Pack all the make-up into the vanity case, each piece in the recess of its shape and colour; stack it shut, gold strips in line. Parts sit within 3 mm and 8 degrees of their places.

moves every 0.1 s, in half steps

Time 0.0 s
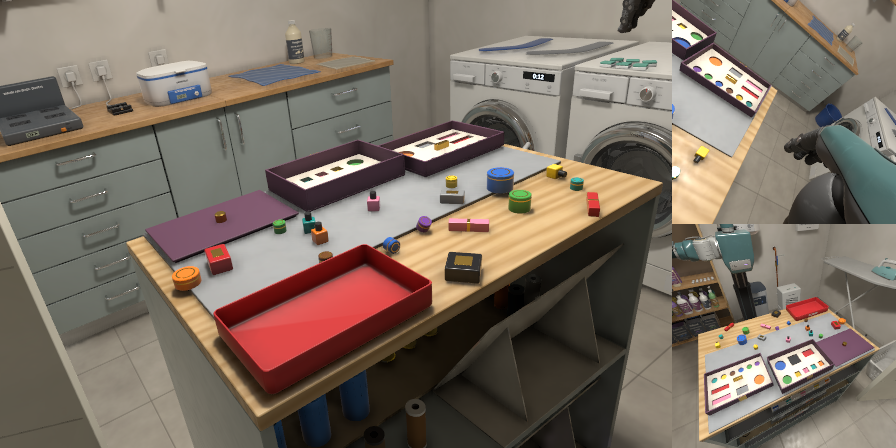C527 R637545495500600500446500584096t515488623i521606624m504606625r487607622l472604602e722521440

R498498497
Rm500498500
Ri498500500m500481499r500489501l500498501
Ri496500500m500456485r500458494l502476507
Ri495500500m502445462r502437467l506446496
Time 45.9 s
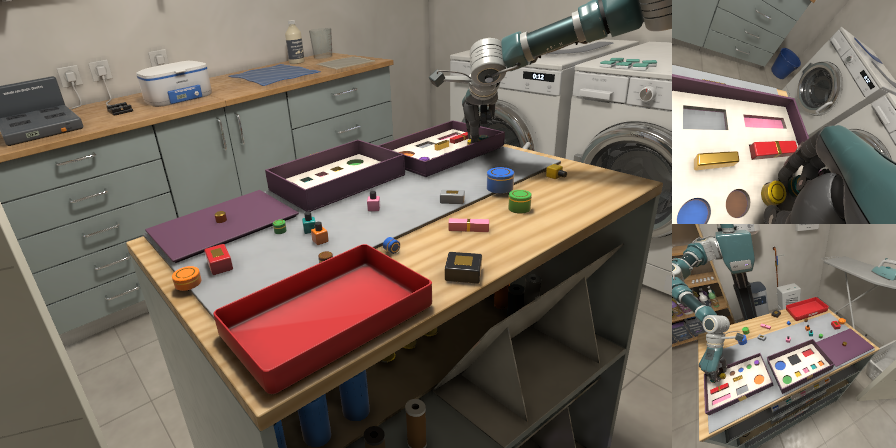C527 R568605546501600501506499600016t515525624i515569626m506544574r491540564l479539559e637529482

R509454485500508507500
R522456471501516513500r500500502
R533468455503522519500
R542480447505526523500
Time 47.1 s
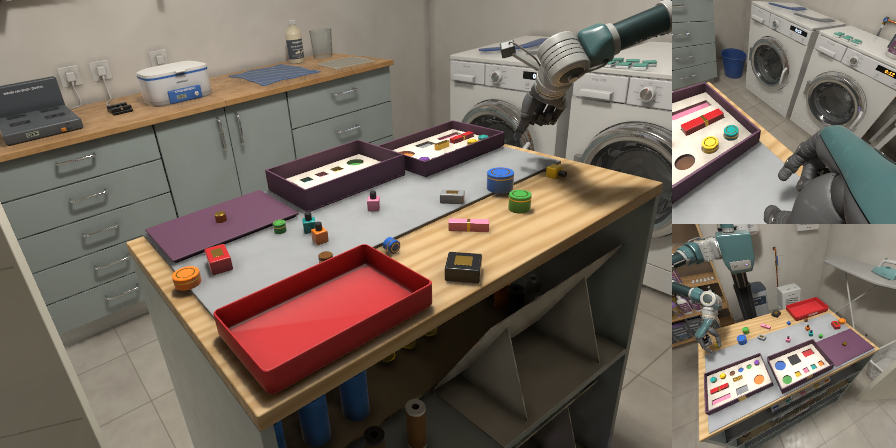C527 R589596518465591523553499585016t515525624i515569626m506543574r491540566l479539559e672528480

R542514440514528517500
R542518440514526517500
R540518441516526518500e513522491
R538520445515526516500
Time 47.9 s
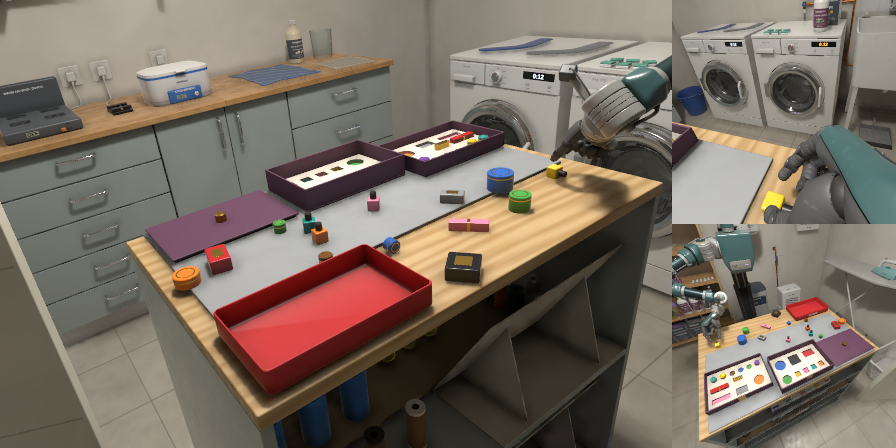C527 R604602500459576551578499563016t515525624i515569626m506543574r491540566l479539559e677539477

R505520490504506502500e486502504
R500512496e492496505
hold
hold
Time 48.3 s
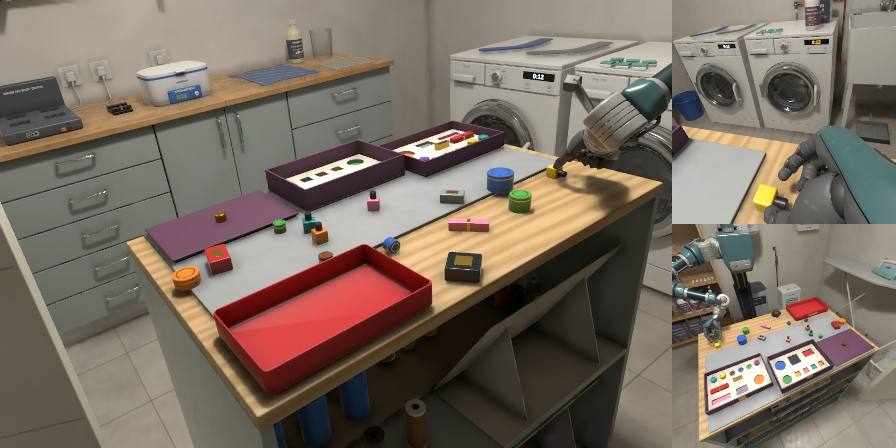C527 R605606498460574554580499560016t515525624i515569626m506543574r491540566l479539559e674539477

hold
R494504506498500501500t500497500i500503500
R489510512498500504500
R489516512
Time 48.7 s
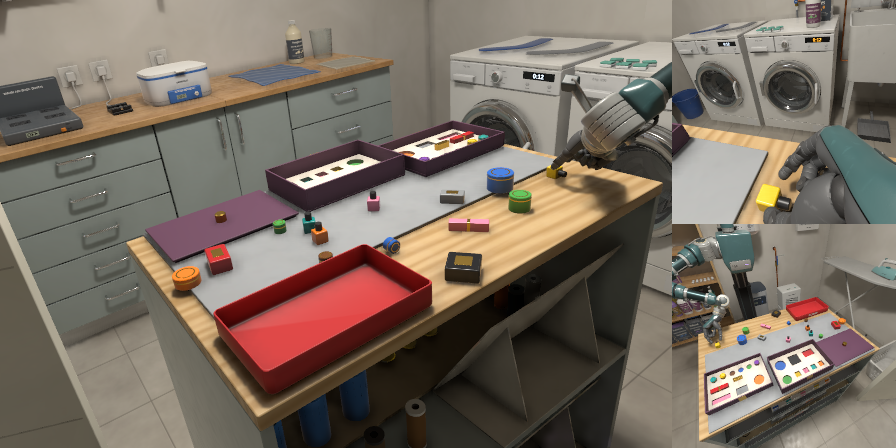C527 R604607500459574554580501560019t515523624i515571626m506543574r491540566l479539559e674539477

R493522504
R497522499e489504502
R499518498e493496504
R499510498e491494504
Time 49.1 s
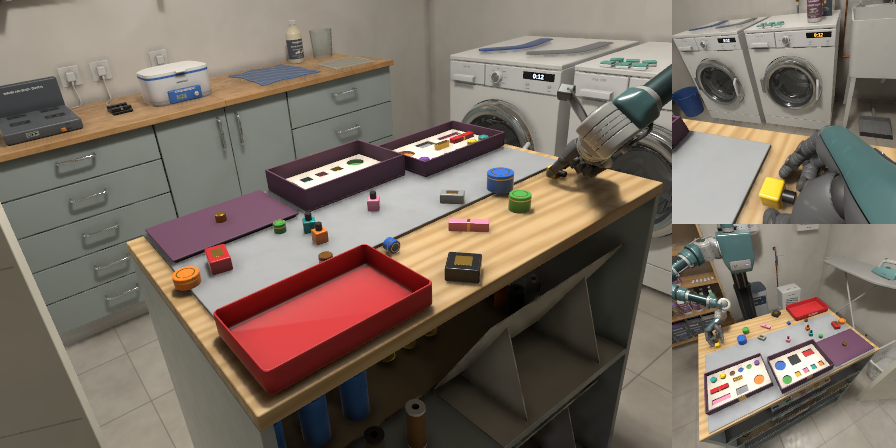C527 R603611501458573554580502560020t514522624i515571626m506543574r491540566l479539559e672540478

R501508497
R499504498
hold
hold
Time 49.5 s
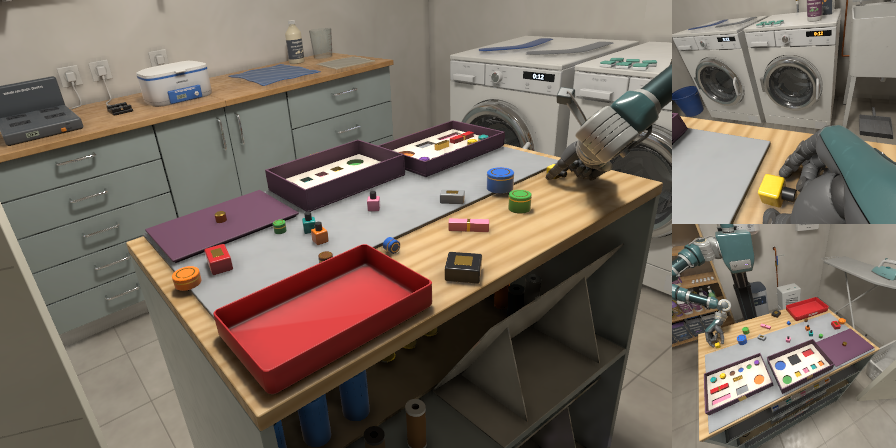C527 R603613501458574553580502560020t514522624i515571626m506543574r491540566l479539559e671540478

R500498496
Rt501503500i500496500
Rt501508500i500491500
Rt501502500i500497499
Rt500506499i500494498m500500499r500500499l500500499
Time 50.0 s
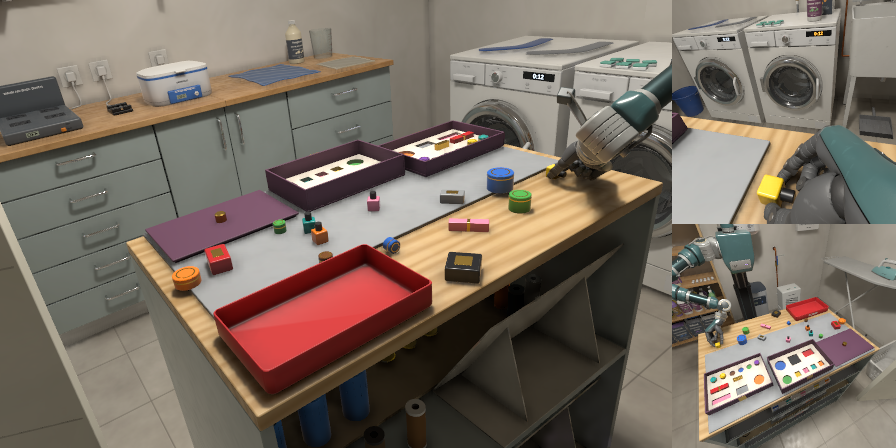C527 R603613501458574553580502560013t515527624i515566625m506543574r491540566l479539559e671540478

Rt500502500i500495500m500501500l500499500
Ri500498501r499500500
Rt500501500i500501500
Rt501506499i501496498m500500498r500500498l501501499
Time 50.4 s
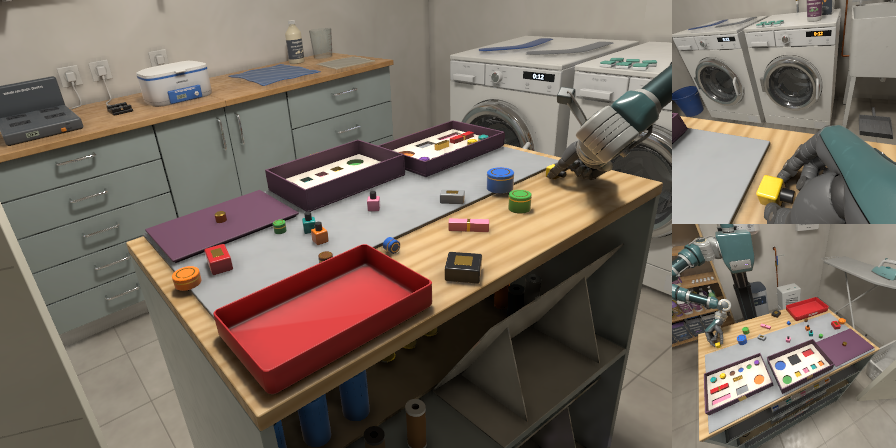C527 R603613501458574553580502560012t515528624i515565625m506544574r490540566l478539559e671540478

Rt501510497i501492496m500500497r500500497l501501497
Ri501491497
Rt500510497i501490497m500500497r500500497l501500497
R499494498499500498500i501490498m500500497r500500497
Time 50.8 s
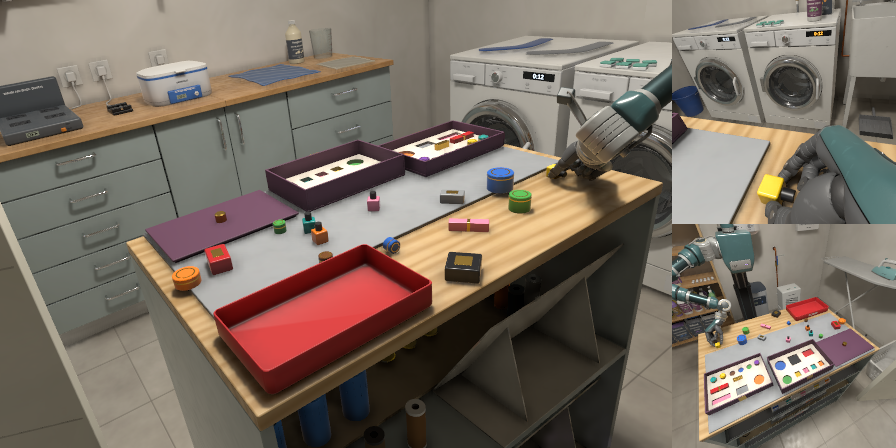C527 R603613501459574553580502560009t515529624i515564624m506544570r490540562l479539556e671540478

R500490496495498496500m500500497l500500498
R498486497490498492500t501510498m500500497r500500497l500500498
R499486498486498485500
R497484499480496480500m500500497r500501497l500501498
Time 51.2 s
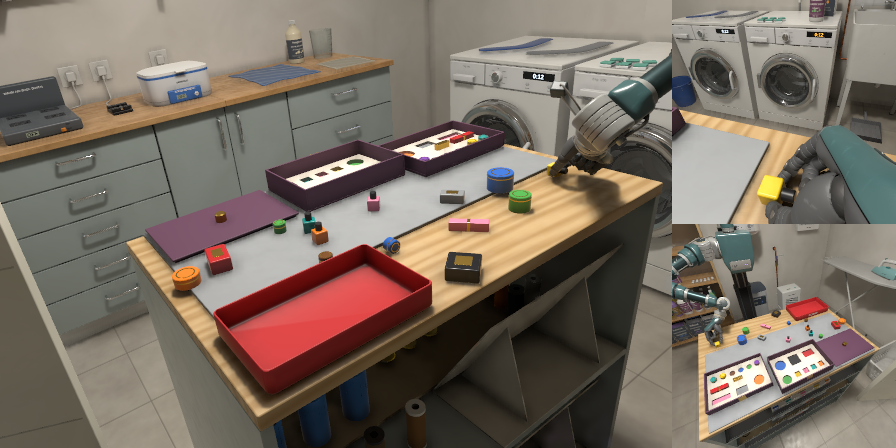C527 R604611500464581547579500561009t515529624i515564625m506544567r490540559l479540554e671537479

R496484498474496474500
R496486498473494472500m500500497l500501498
R496488498473494472500
R497490499472496471500m500501498r500501499l500501499
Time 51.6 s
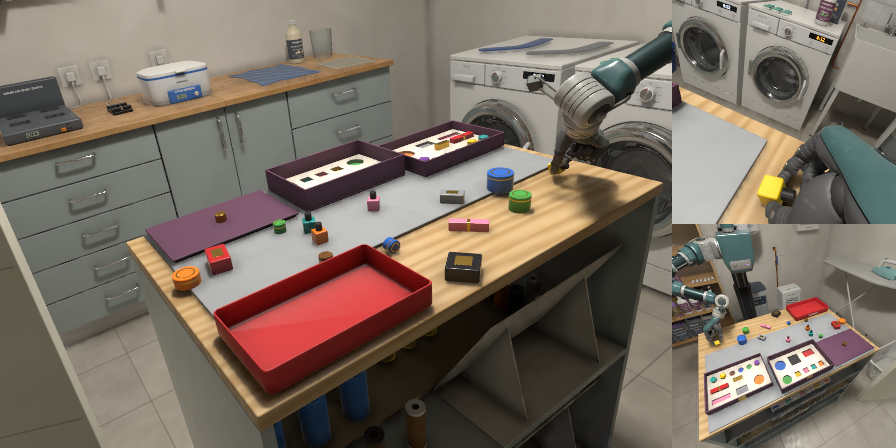C527 R604609500479594529576497565009t515529624i515564625m506544564r490541557l478541552e668533480

R498492497470496472500
R496494498471494474500
R497494499473494472500r499501499
R494494499472494471500
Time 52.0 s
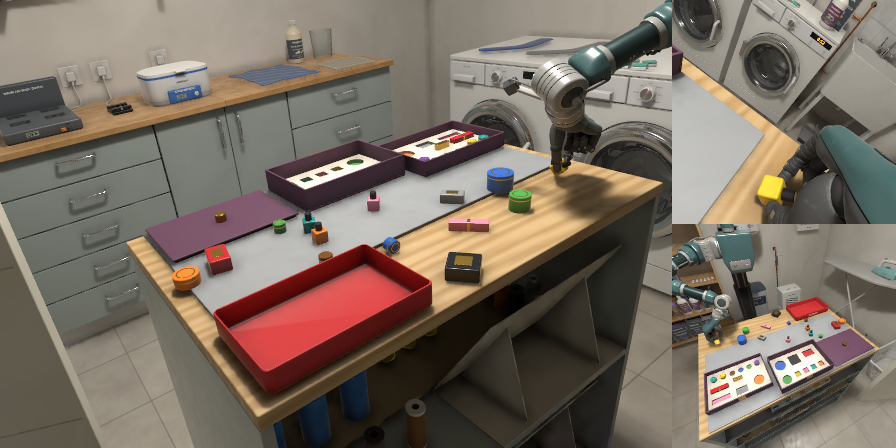C527 R604608499498600508573496569010t515529624i515564625m506545563r490542556l478542551e663530482

R496496498472496471500
R496498498473496472500
R496498498473494472500e458490505
R496500498471494474500e447476506
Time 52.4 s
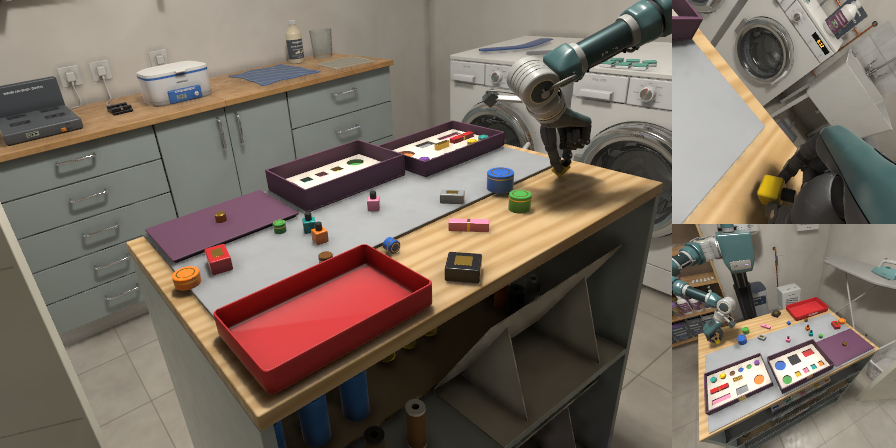C527 R604608498518598489569496572010t515529624i515564625m506545563r490542556l478542551e654528483

R496500498473496472500
R494500499473496472500
R496502498472494471500e440496499
R498504497472494471500e436492496
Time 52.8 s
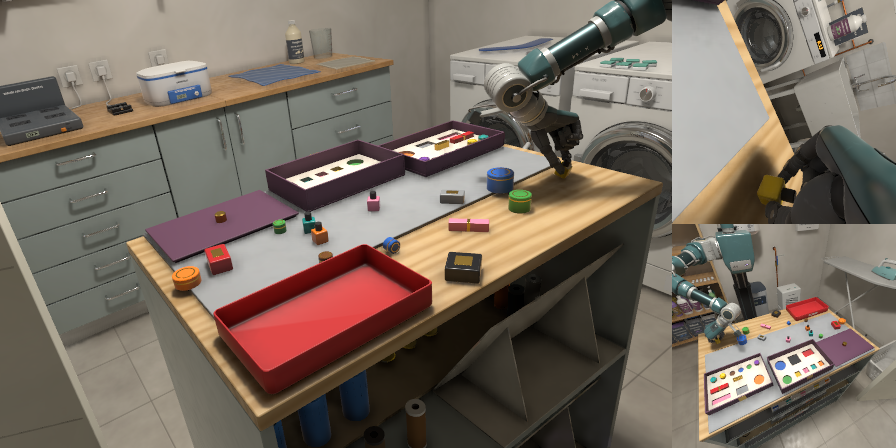C527 R604608498538588471565497576010t515529624i515564625m506545563r490542556l478542551e643526483

R496502498473494472500
R498506497475496476500
R498508497477496479500
R498510497481496481500
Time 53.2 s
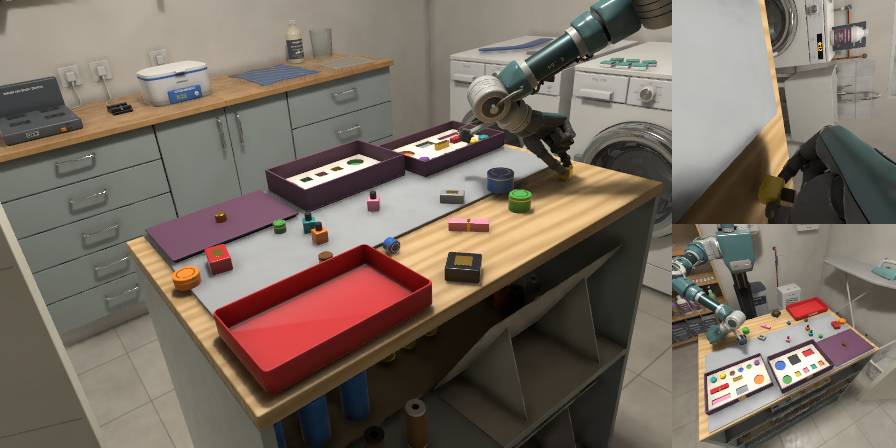C527 R604609497552575459563499578010t515529624i515564625m506545563r490542556l478542551e632528482

R500510496486496485500
R500508496
R501508497498500497500
hold
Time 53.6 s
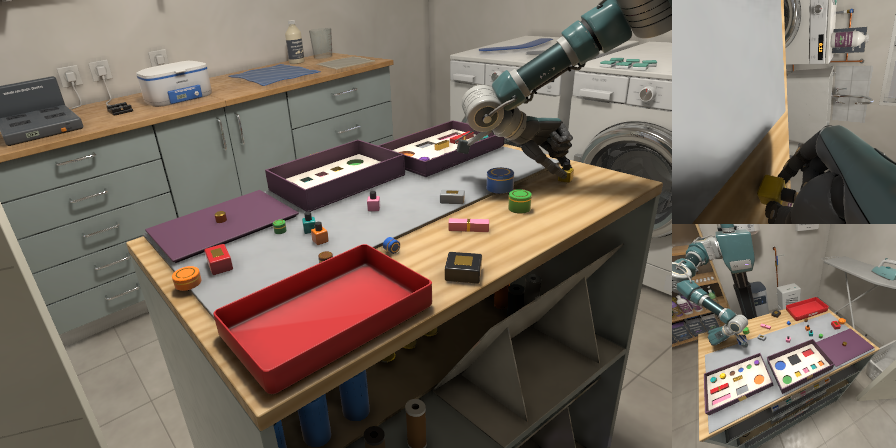C527 R604611497557568455562500579010t515529624i515564625m506545563r490542556l478542551e628531481

hold
hold
R498500497t501507498i501492498r500501500
R498502497t500502499i500497499r500501500
Rt500499500i500501500r500499500
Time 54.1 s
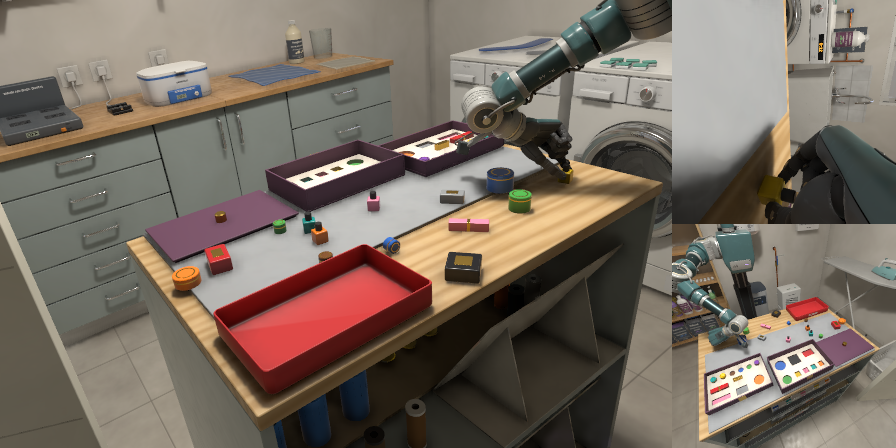C527 R604611497557568455562500579011t515528624i515564625m506545563r490543556l478542551e628531481

Rt500499500r500499500
R501498497505498504500t500498500i500502500
R502496496512498511500t500498500i500502500
R504494495517498520500t500495500i500505500m500500502r500500501l500499501
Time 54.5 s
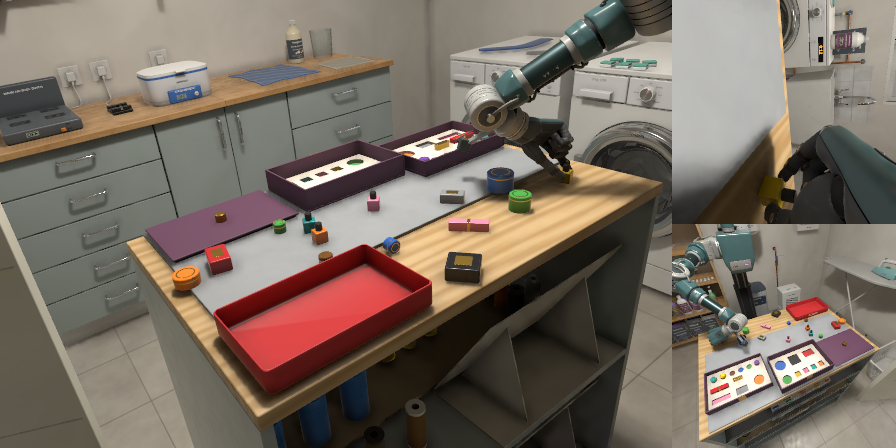C527 R604611497554573459561499579015t515526624i515567625m506545563r490542556l478542551e630530481

R505494492523498525500m500499505r500498503l500499504
R505494492526498529500m500500506r500499506l500499503
R505494492526498529500m500500506r500499504l501499505
R505496492526498529500i500501500m500499505r500500503l501499504
